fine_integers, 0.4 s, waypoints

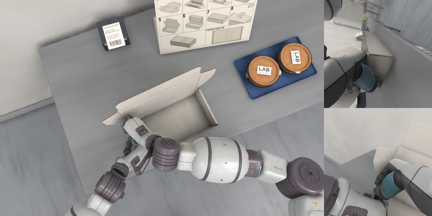R 817 97 101, 5 26 -96, 97 21 11, 8, tips 23 46 152, 30 75 155, 6 74 154. L 799 99 30, 68 3 -73, -7 100 -3, 4, tips 20 -46 152, 30 -71 155, 6 -71 153. Base. Camera 706 6 1079, 17 -6 -98, -33 -94 0
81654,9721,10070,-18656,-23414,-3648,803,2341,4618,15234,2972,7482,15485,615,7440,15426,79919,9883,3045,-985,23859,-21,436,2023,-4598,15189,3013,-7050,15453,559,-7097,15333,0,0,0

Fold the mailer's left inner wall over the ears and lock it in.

81967,9694,6531,-18746,-23458,-3577,2335,1498,3158,15539,2970,7478,15486,629,7470,15432,79568,9675,3235,-973,23854,-33,702,2026,-4515,15179,2989,-7145,15451,558,-7276,15313,11,5,3
